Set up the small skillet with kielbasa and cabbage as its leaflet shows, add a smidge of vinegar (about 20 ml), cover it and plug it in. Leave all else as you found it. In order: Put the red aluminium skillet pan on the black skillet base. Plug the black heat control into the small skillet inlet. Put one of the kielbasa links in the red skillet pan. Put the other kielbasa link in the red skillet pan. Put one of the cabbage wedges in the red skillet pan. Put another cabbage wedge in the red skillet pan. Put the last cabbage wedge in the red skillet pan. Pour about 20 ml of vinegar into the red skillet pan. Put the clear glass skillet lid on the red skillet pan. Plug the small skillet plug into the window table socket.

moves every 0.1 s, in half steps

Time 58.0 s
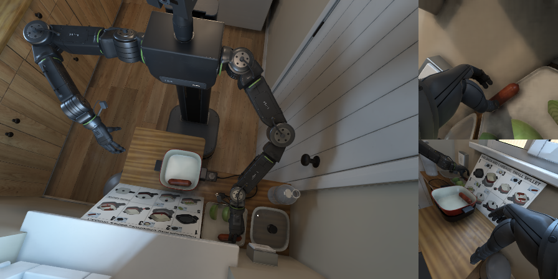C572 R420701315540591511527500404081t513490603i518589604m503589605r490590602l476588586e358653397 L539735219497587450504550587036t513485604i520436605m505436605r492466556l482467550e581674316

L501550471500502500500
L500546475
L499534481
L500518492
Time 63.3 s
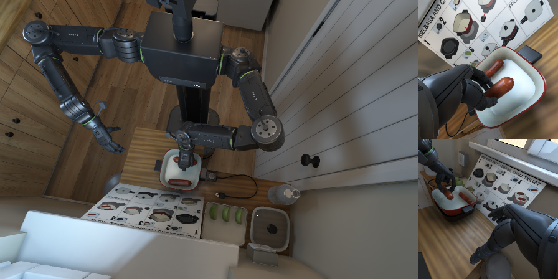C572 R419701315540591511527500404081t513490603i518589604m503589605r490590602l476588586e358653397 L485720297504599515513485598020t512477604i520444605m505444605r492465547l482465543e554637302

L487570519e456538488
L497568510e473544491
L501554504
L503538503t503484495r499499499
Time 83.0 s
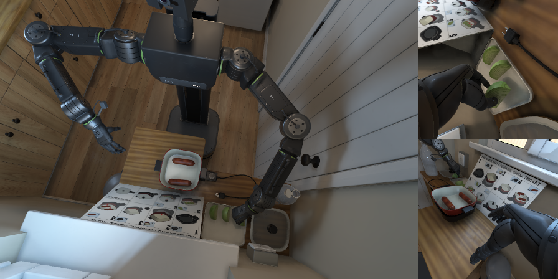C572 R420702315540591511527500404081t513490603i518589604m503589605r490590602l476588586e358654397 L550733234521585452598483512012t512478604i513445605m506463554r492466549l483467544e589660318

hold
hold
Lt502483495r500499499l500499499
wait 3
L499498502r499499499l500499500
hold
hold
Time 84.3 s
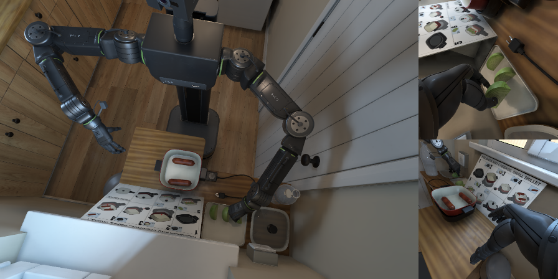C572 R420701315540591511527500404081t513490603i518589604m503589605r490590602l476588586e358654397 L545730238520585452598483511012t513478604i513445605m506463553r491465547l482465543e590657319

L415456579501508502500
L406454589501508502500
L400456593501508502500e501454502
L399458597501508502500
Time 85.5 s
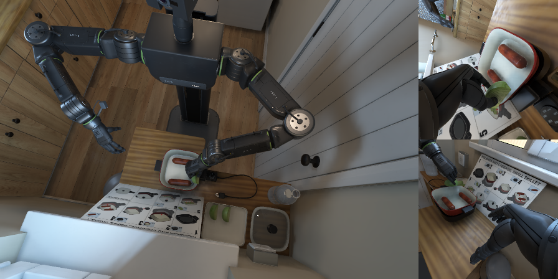C572 R420702315540591511527500404081t513490603i518589604m503589605r490590602l476588586e358654397 L498717280506587451599487490011t513478604i513445605m506463553r491465547l482465543e585648315

L450562547
L472574528
L490574514
L498566508
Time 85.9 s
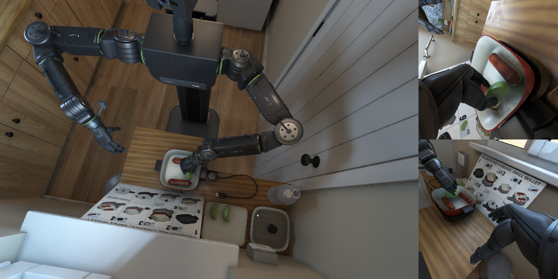C572 R420701315540591511527500404081t513490603i518589604m503589605r490590602l476588586e358654397 L491728286503587451598489487011t513478604i513445605m506463553r491465547l482465543e580657312

L501548504
L501530502t503483495i502516495r500499499
Lt502489497i501508497
Lt504488496i502510496
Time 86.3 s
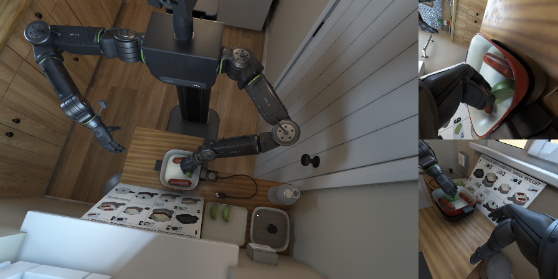C572 R420701316540591511527500404081t513490603i518589604m503589605r490590602l476588586e358654397 L491732287503587451598489486001t511472603i514453603m506463553r491464547l482465543e580661312

Lt503488496
L504514499
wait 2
L504512499
L504508499
L502506499502496501500
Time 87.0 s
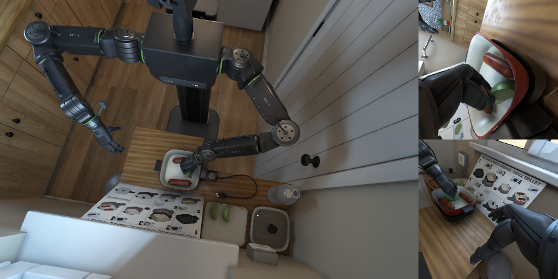C572 R420702316540591511527500404081t513490603i518589604m503589605r490590602l476588586e358654397 L491733286503587451599489486002t510472603i514454603m506463553r491464547l482465543e579661312

L503502497502490501500
L504502493500482500500
L507502489500476500500
L507504488500474500500
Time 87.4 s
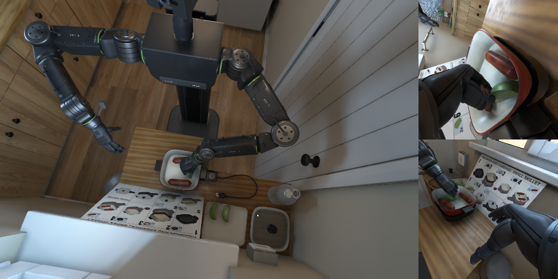C572 R420701316540591511527500404081t513490603i518589604m503589605r490590602l476588586e358654397 L491732286507587452599490496001t511472603i514454603m506463553r491464547l482465543e579663312

L507504488500472500500
L507504489500476500500t503487496i501511496
L506504491500480500500
hold
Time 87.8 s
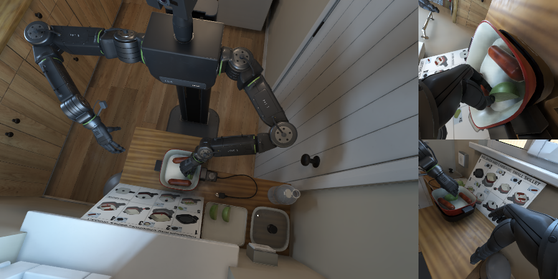C572 R420701315540591511527500404081t513490603i518589604m503589605r490590602l476588586e358654397 L491732284512587453599490508001t510472603i514454603m506463553r491464547l482465543e579665312

hold
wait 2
Lt502493498i501505498
L502500499t501500500i500501500
L500488500t500501500i500499500e495486495
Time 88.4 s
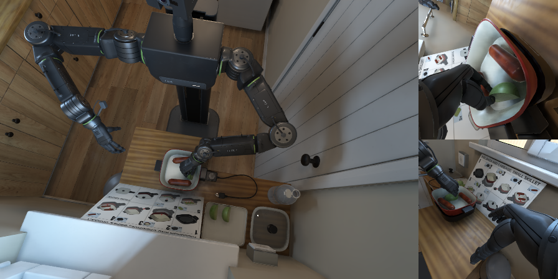C572 R420701315540591511527500404081t513490603i518589604m503589605r490590602l476588586e358654397 L492732284514587453599490510003t510473603i514454603m506463553r491464547l482465543e579666312

L498472499t500501500i500498500
L498448499t500502500i500498500
L502426494502502499500t500504500i499494501m500500501r500501501l500500501
L516420479504504499500t502507501i499490502m500501504l500501503
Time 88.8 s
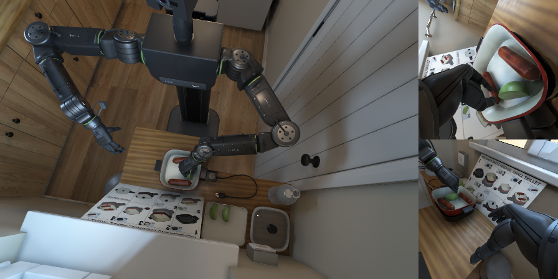C572 R420701315540591511527500404081t513490603i518589604m503589605r490590602l476588586e358654397 L491724283514588454599489510007t510476603i514450604m506463554r491464547l482465543e579661311

L536428460511508499500t502507501i499490501r500502505
L560452437515512500500t502505501i499492501m499500506r500501503l500502504
L581478420516514500500m499500505r500501506l500500503
L594502411516514500500i500497501m500500504
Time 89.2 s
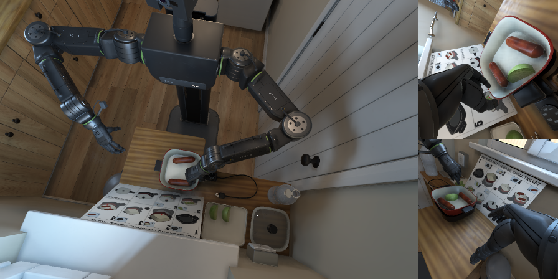C572 R420701315540591511527500404081t513490603i518589604m503589605r490590602l476588586e358654397 L499717275512590459599488503017t512482604i513440605m505464560r492466552l482467547e584651314

L601518409516514500500m500500502r500500504l501500501
L601528409516514500500t501500500m500500502l500500501
L599532411516514500500
L593540409515514498500l500500501
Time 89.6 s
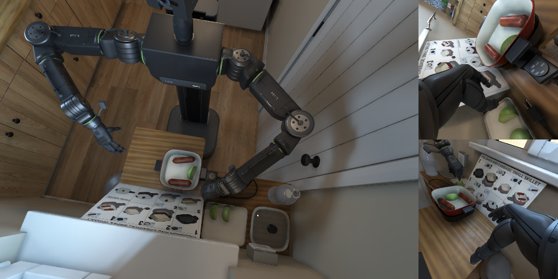C572 R420701315540591511527500404081t513490603i518589604m503589605r490590602l476588586e358654397 L515721260510594468599488494018t512482604i513439606m505464562r492466555l482466549e587653317

L588544410513514497500
L582550412513512497500e451546468
L574550418511512497500e437544464
L557540435509508498500
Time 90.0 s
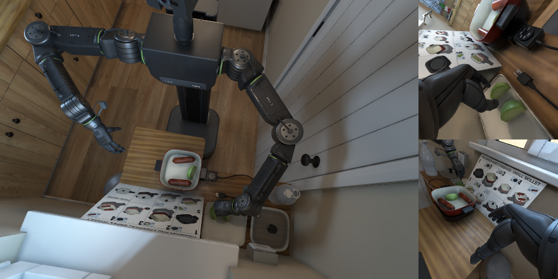C572 R420701315540591511527500404081t513490603i518589604m503589605r490590602l476588586e358654397 L530730244508597476598488485018t513482604i513439606m505464562r492466555l482466549e581661313

L539530455504506499500
L523516475502504499500
hold
hold
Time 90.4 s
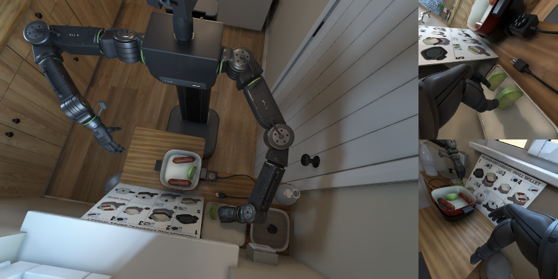C572 R420701315540591511527500404081t513490603i518589604m503589605r490590602l476588586e358654397 L534733239508597477598488483018t513482604i513439606m505464562r492466555l482466549e574664309

L501500502
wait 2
L501506502t500506501i500495500
L503516503499500498500
L508534502t500505500
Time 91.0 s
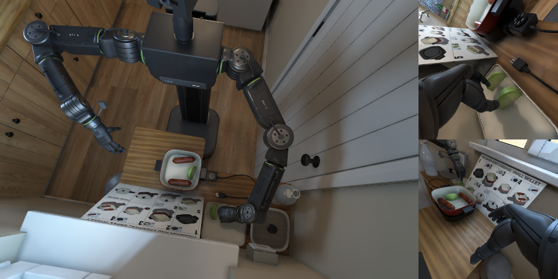C572 R420701315540591511527500404081t513490603i518589604m503589605r490590602l476588586e358654397 L535734239509597477598487483024t513486605i513435606m505464563r492466555l482466549e574665309

L510546503
L510552503501502498500
L508550502
L508540502
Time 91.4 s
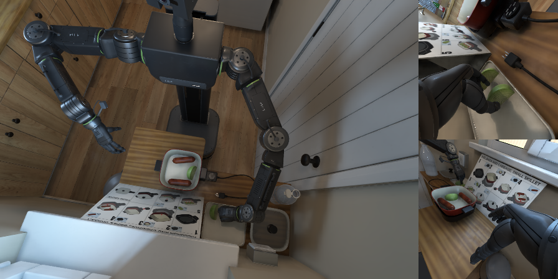C572 R420701315540591511527500404081t513490603i518589604m503589605r490590602l476588586e358654397 L536742239509597477597486482027t513488604i513434606m505464563r492466555l482466549e571670309

L506526502
L503514503
hold
hold
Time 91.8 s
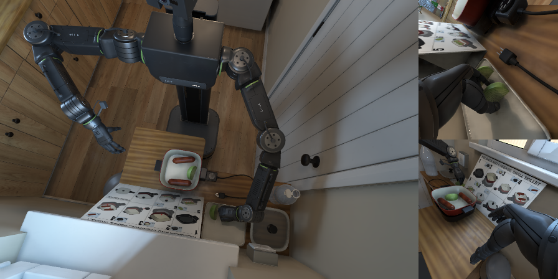C572 R420701315540591511527500404081t513490603i518589604m503589605r490590602l476588586e358654397 L537745239510597477597486482027t513488604i513434606m505464563r492466555l482466549e570672309

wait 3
L502500501t500494500i500505500l501501501
L504500499
Li500506500
Lt500496500i500506500
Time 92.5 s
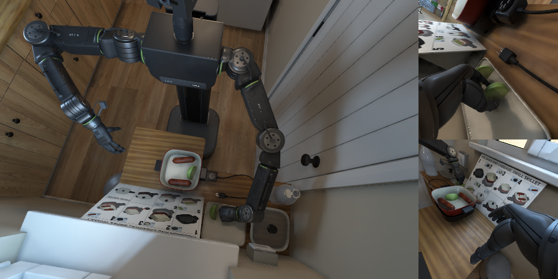C572 R420702315540591511527500404081t513490603i518589604m503589605r490590602l476588586e358654397 L537745239510597477597486482020t513483604i513438606m505464563r492466556l482467550e569672309

Lt500496500i500506500
Lt500496500i500507500
L499496502t500499500i500504499
L499488502t500494499i501508498m500500499r500500499l500500499
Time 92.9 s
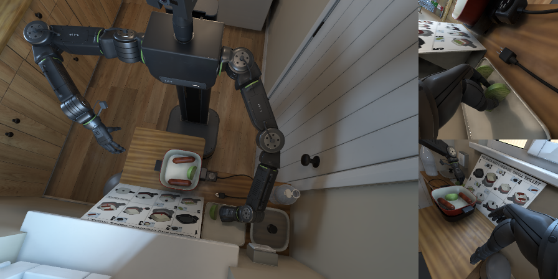C572 R420701315540591511527500404081t513490603i518589604m503589605r490590602l476588586e358654397 L537745239510597477597486482016t513482605i512442606m505464563r492466556l482467550e569672309

L497468503t501489497i502512496m500500497r500500497l500500498
L495446505t501487497e523464500
L493434504t501488497i501510497m500500497l501500498e523458500
L493438504t500495499i500504499m500500497r500500498l501500498
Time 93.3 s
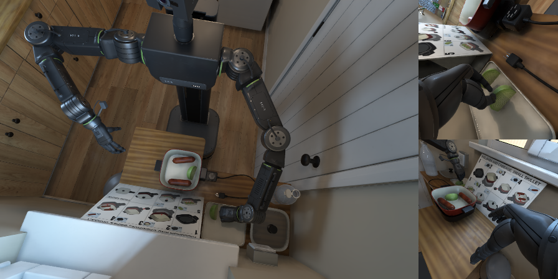C572 R420702315540591511527500404081t513490603i518589604m503589605r490590602l476588586e358654397 L536737239510597477597486482000t514469602i514454602m505464559r492466553l483467548e573668309

L495456503t500498500i500503500r500500498
L501500502500500500500t499507503i499493503m500500504r500500503l500500503
Lt499503502i499496503
Lt499500502i499498502
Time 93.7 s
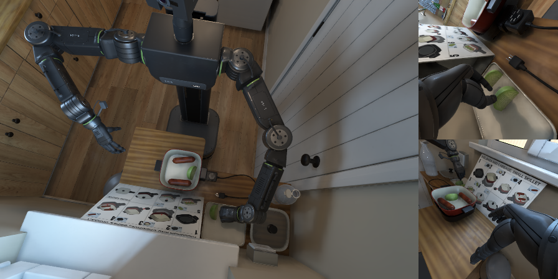C572 R420701315540591511527500404081t513490603i518589604m503589605r490590602l476588586e358654397 L536736239510597477597486482004t513473604i513450605m505464561r492466555l482467549e573666309

Lt500496501i500503501
Lt500495500i500505500
Lt500494500i501505500
Lt500497500
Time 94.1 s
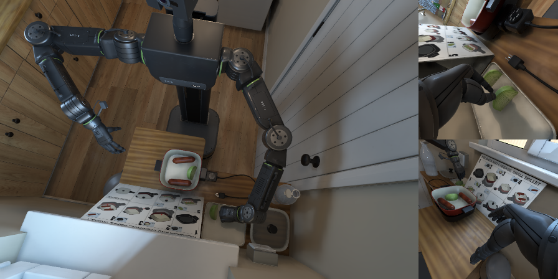C572 R420701315540591511527500404081t513490603i518589604m503589605r490590602l476588586e358654397 L536736239510597477597486482000t513467605i514454606m505464562r492466556l482467550e573666309

Lt500507500i499492500
Lt500514500i499485500
Lt500519500i499481500
Lt500515500i499485500
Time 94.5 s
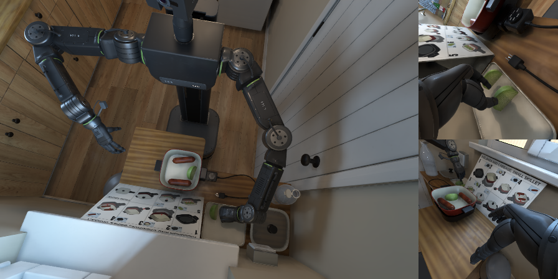C572 R420701315540591511527500404081t513490603i518589604m503589605r490590602l476588586e358654397 L536736239510597477597486482018t513482605i513439606m505464562r492466556l482467550e573666309

hold
hold
hold
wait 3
L500504500500496500500
